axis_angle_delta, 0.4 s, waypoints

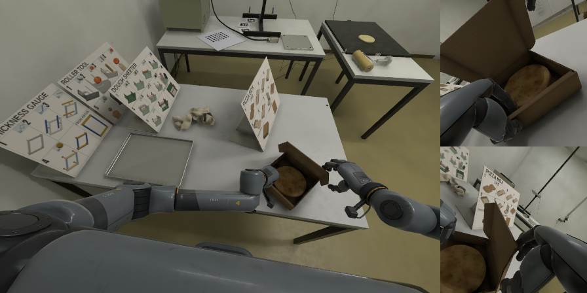R 430 -336 890, 30 6 -95, 93 20 31, 43, tips 17 17 124, 26 77 124, 6 77 125, -15 77 121. L 436 -149 757, 7 -7 -99, -75 66 -10, 4, tips 17 -37 123, 24 -57 124, 6 -58 124, -14 -58 121. Base. Camera 121 11 1441, 57 9 -82, 15 -99 0

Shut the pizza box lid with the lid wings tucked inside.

right position: -1.8 1.6 -1.8; rotation: 0.29 -0.86 0.42 3.2; gripper: 4.3; thumb: 0.0 0.0 0.0; index: 0.0 -0.1 0.1; middle: 0.0 0.0 0.0; ring: 0.0 0.0 0.0
left position: 0.0 0.0 0.0; rotation: -0.50 -0.07 0.86 0.1; gripper: 0.0; thumb: 0.4 -2.6 -1.1; index: -0.1 1.3 -0.5; middle: 0.0 0.7 -0.3; ring: 0.0 0.5 -0.2
base: 0.0 0.0 0.0
